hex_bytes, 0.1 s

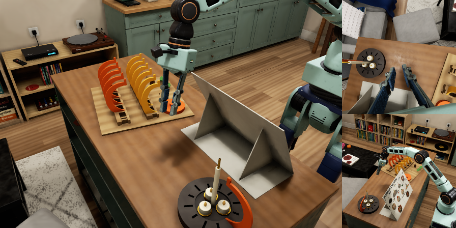R -5 459 684, -16 95 -27, -84 2 55, 24. Base. Camera 716, 0 58 82, 100 0 0

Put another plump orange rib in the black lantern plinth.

78593181B7A78098F6D37800800800
